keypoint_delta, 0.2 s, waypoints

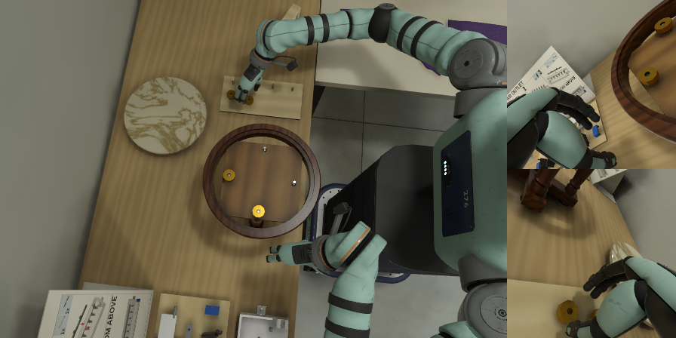R 5 1004 490, 0 100 -1, -72 -1 -69, 40, tips 13 13 105, 20 65 105, 6 65 105. L 89 805 24, 0 100 0, 99 0 14, 39, tips 12 -14 104, 20 -65 105, 5 -65 105. Base. Camera 1841, 2 97 25, 100 -2 0

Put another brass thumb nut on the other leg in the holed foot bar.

R499500499496499498502499504t500501500i500500500m500500500 L500500500505500501496500500t500500500i500500500m500501500
